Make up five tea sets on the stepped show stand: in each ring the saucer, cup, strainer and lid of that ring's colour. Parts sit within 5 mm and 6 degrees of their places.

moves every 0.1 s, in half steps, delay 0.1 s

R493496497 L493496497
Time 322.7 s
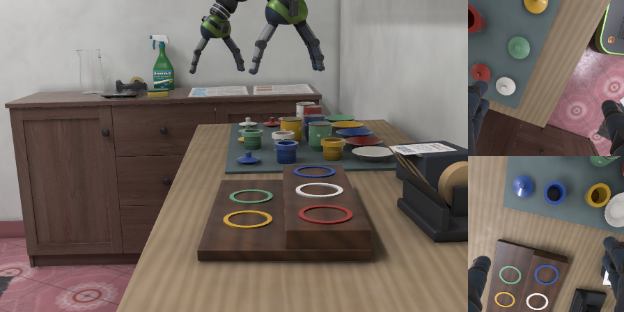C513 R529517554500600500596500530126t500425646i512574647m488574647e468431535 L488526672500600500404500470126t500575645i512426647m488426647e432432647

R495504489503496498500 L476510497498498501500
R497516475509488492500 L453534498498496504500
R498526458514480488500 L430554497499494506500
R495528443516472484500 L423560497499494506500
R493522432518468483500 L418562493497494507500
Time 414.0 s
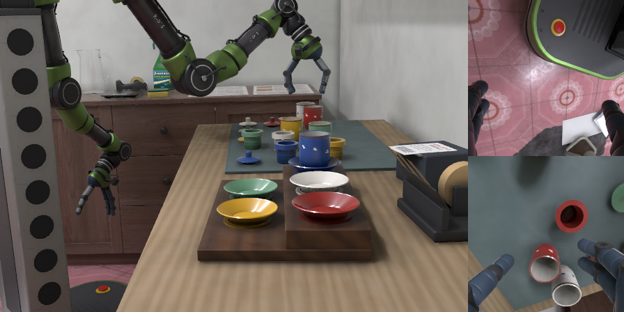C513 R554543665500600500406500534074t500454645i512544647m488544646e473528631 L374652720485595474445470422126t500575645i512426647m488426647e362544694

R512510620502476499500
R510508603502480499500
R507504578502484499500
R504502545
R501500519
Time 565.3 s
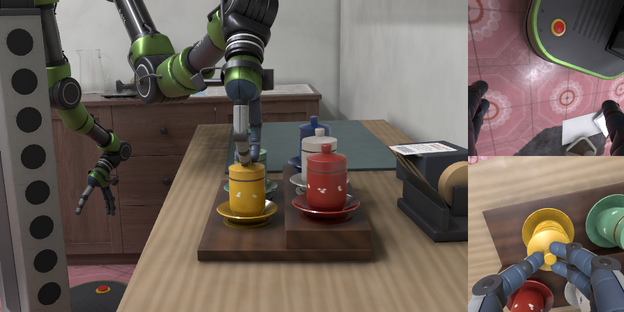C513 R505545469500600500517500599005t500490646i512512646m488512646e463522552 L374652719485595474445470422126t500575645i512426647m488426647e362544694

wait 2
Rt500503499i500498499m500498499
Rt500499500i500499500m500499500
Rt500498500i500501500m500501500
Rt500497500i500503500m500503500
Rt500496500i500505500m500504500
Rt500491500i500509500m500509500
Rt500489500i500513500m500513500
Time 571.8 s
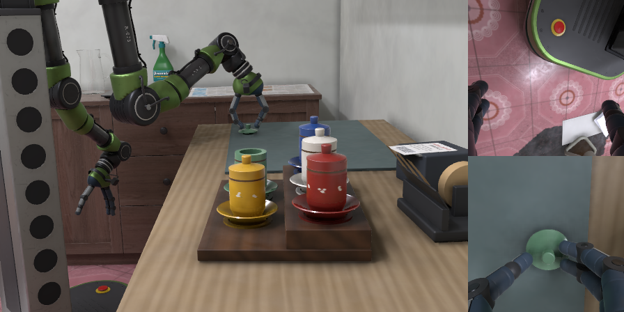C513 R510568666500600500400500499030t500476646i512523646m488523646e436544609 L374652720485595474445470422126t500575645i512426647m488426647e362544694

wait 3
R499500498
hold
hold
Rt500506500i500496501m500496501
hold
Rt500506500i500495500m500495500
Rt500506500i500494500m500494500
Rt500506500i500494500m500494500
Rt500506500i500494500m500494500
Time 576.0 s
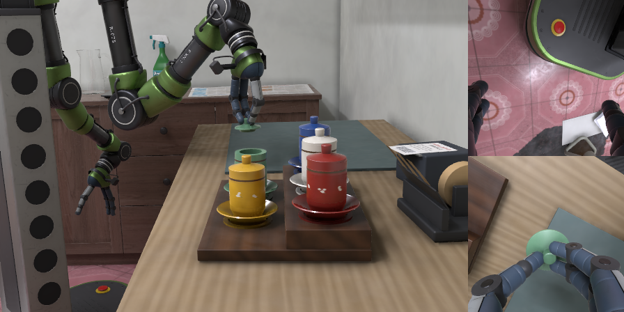C513 R508545555500600501451499587005t500489646i512512647m488511647e438544598 L374652720485595474445470422126t500575645i512426647m488426647e362544694

R495478368497536499500
R495478368498536501500
R495478368498536501500
R496478370498536501500
R495478372497536499500
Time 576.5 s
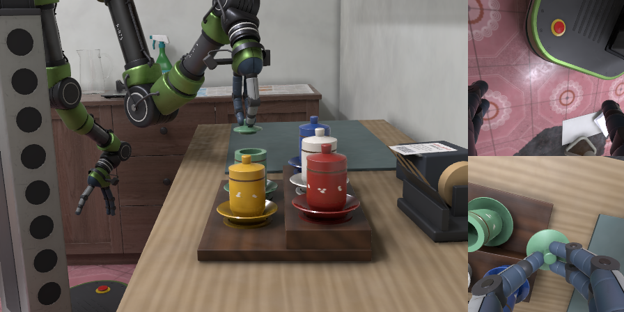C513 R508541529500600501474499597005t500490646i512512647m488511646e451540585 L374652719485595474445470422126t500575645i512426647m488426647e362544694

R496480377497534499500
R495480390497530499500
R496484409499524498500
R495486436500518500500
R496492466
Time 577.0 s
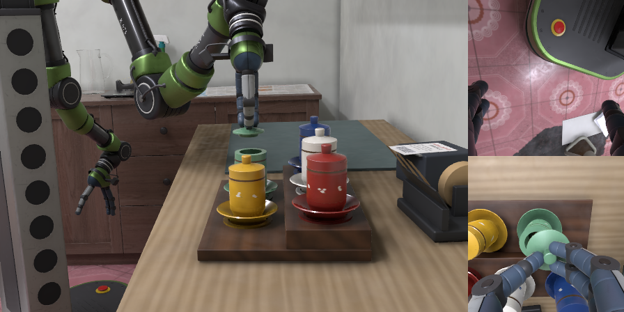C513 R507537502500600501500499600005t500490646i512512647m488511646e459533570 L374652719485595474445470422126t500575645i512426647m488426647e362544694

hold
hold
R498498501497500499500
hold
hold
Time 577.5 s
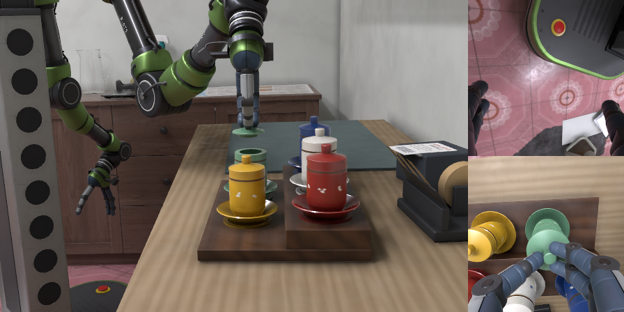C513 R507536499500600500503500600005t500490646i512512647m488511646e461532567 L374652719485595474445470422126t500575645i512426647m488426647e362544694

R502522499
R503544501
R503546501
R500532500
R497520499
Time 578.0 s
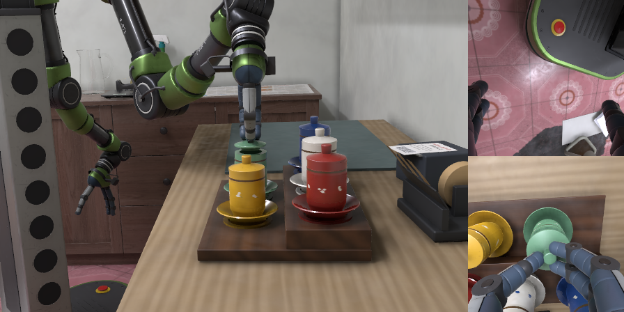C513 R508543499500600500503500600005t500490646i512512647m488511646e459533569 L374652719485595474445470422126t500575645i512426647m488426647e362544694

R497514499
hold
R497502502
hold
hold
hold
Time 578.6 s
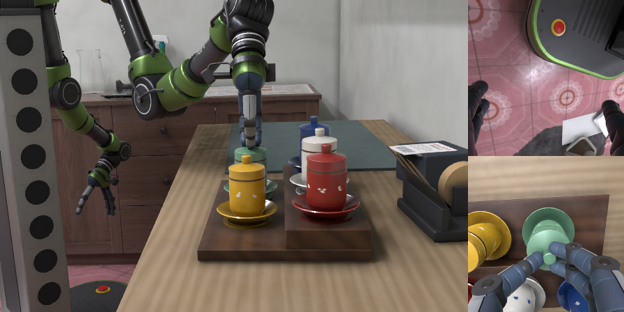C513 R508545499500600500503500600005t500489646i512512647m488510647e458534570 L374652719485595474445470422126t500575645i512426647m488426647e362544694

Rt500503499i500497500m500498500
Rt500501500i500500501m500500501
Rt500498500i500502500m500502500
Rt500497500i500503500m500503500
Rt500496500i500505500m500505500
Rt500491499i500509500m500509500
Rt500489499i500514500m500514500
Rm500514500
Rt500496500i500503500m500506500
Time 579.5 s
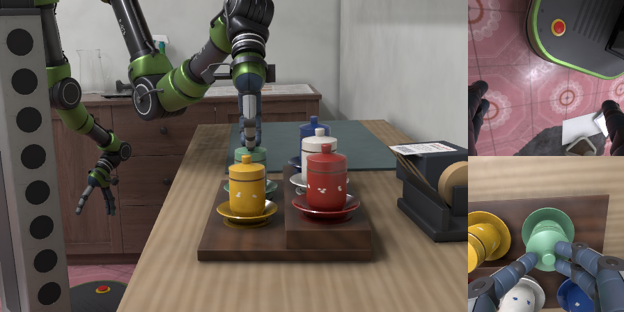C513 R508545499500600500503500600023t500480645i512521646m488519646e458534571 L374652719485595474445470422126t500575645i512426647m488426647e362544694

Rm500499500
R497486499i500497500
R497464499
R496436498
R492412496
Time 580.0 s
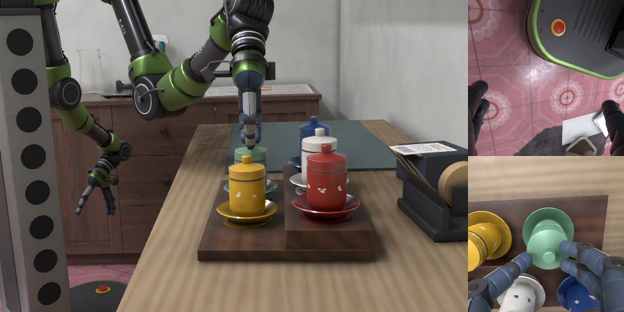C513 R508543499500600500503500600031t500476645i512523646m488523646e459534570 L374652719485595474445470422126t500575645i512426647m488426647e362544694

R483394490
R470384481
R455390470
R439408457
R433430451
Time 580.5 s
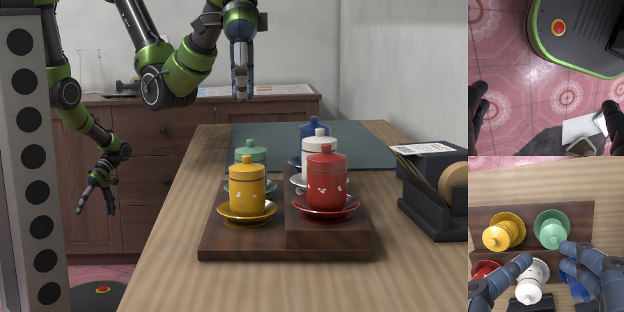C513 R505524496500600500503500600030t500476645i512523646m488523646e465526560 L374652719485595474445470422126t500575645i512426647m488426647e362544694

R435448455
R451466468
R473482482
hold
R497498499
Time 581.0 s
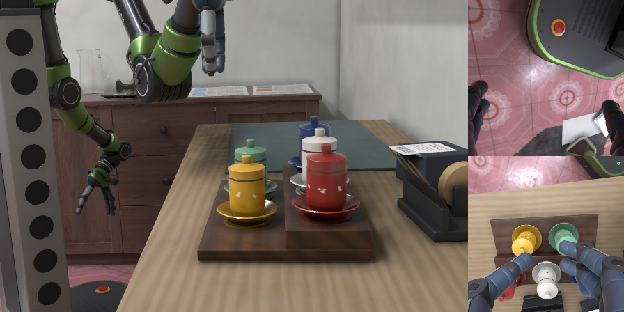C513 R492511487500600500503500600030t500476645i512523646m488523646e463521550 L374652719485595474445470422126t500575645i512426647m488426647e362544694

hold
hold
hold
hold
R497498502
